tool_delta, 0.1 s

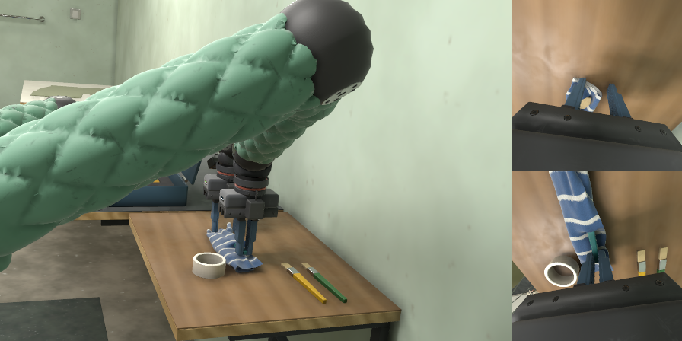R 23 440 1105, 0 100 0, 94 0 35, 9. L -22 461 1279, 0 100 0, 95 0 31, 40. Camera 476, 3 24 97, 99 -11 0

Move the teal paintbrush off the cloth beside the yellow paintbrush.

R491499500500500500499 L500500502500500500500
